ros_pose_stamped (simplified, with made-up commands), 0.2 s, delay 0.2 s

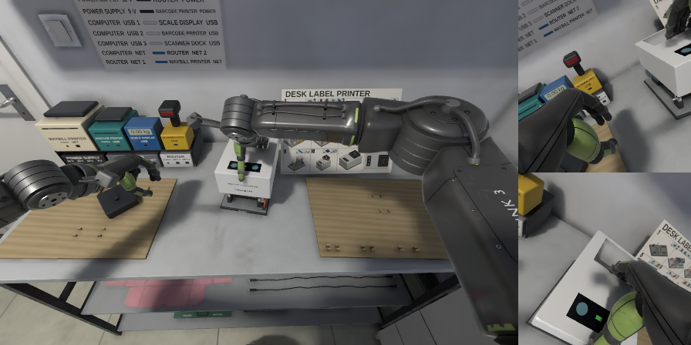R 562 37 990, 1 2 -100, 98 -17 1, 96, tips 14 -19 120, 21 112 120, 4 108 125, -12 111 120, -29 104 102. L 488 286 972, 23 -26 -94, -96 8 -26, 29, tips 15 -25 124, 23 -69 126, 6 -69 125, -10 -40 66, -22 -39 60. Base. Head 0 43. Camera 106 4 1380, 72 0 -69, 0 -100 0
right_pose: {position: {x: 0.5623, y: 0.0372, z: 0.9900}, orientation: {x: -0.766, y: -0.643, z: -0.010, w: 0.002}}
right_gripper: {position: 0.0960}
right_thumb: {thumb_x: 0.0143, thumb_y: -0.0191, thumb_z: 0.1199}
right_index: {index_x: 0.0212, index_y: 0.1120, index_z: 0.1203}
right_middle: {middle_x: 0.0044, middle_y: 0.1082, middle_z: 0.1245}
right_ring: {ring_x: -0.0121, ring_y: 0.1113, ring_z: 0.1195}
right_little: {little_x: -0.0285, little_y: 0.1039, little_z: 0.1024}
left_pose: {position: {x: 0.4881, y: 0.2858, z: 0.9722}, orientation: {x: 0.654, y: -0.736, z: 0.177, w: 0.003}}
left_gripper: {position: 0.0290}
left_thumb: {thumb_x: 0.0153, thumb_y: -0.0250, thumb_z: 0.1244}
left_index: {index_x: 0.0232, index_y: -0.0689, index_z: 0.1259}
left_middle: {middle_x: 0.0063, middle_y: -0.0692, middle_z: 0.1254}
left_ring: {ring_x: -0.0099, ring_y: -0.0401, ring_z: 0.0661}
left_little: {little_x: -0.0216, little_y: -0.0394, little_z: 0.0600}
base: {forward: 0.0000, left: 0.0000, turn_left: 0.000}
head: {pan: -0.001, tilt: 0.758}

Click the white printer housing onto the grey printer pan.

right_pose: {position: {x: 0.5637, y: 0.0407, z: 0.9750}, orientation: {x: -0.766, y: -0.643, z: -0.014, w: 0.001}}
right_thumb: {thumb_x: 0.0109, thumb_y: 0.0016, thumb_z: 0.1242}
right_index: {index_x: 0.0202, index_y: 0.0940, index_z: 0.1253}
right_middle: {middle_x: 0.0045, middle_y: 0.0967, middle_z: 0.1262}
right_ring: {ring_x: -0.0124, ring_y: 0.1045, ring_z: 0.1215}
right_little: {little_x: -0.0284, little_y: 0.1039, little_z: 0.1024}
left_pose: {position: {x: 0.4882, y: 0.2851, z: 0.9725}, orientation: {x: 0.653, y: -0.736, z: 0.177, w: 0.002}}
left_gripper: {position: 0.0293}
left_thumb: {thumb_x: 0.0154, thumb_y: -0.0247, thumb_z: 0.1244}
left_index: {index_x: 0.0232, index_y: -0.0692, index_z: 0.1259}
left_middle: {middle_x: 0.0063, middle_y: -0.0689, middle_z: 0.1254}
left_ring: {ring_x: -0.0099, ring_y: -0.0401, ring_z: 0.0654}
left_little: {little_x: -0.0211, little_y: -0.0396, little_z: 0.0598}
base: {forward: -0.0001, left: -0.0003, turn_left: 0.000}
head: {pan: -0.002, tilt: 0.758}
